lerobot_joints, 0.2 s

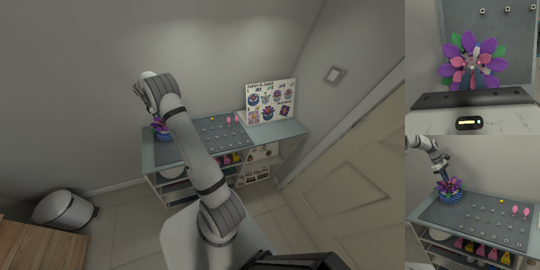R joints -4 47 71 -17 68 -65, 705 -15 153, -7 -27 -96, -97 25 0, 10. Torso joints 513. Camera -8 110 724, 58 -35 -73, -51 -86 0
{"j1.pos": -3.9, "j2.pos": 46.9, "j3.pos": 71.2, "j4.pos": -16.8, "j5.pos": 68.1, "j6.pos": -64.6, "grip.pos": 9, "t1.pos": 512.8}

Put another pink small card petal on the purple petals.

{"j1.pos": 0.1, "j2.pos": 44.9, "j3.pos": 73.6, "j4.pos": -16.1, "j5.pos": 69.0, "j6.pos": -59.9, "grip.pos": 16, "t1.pos": 512.8}
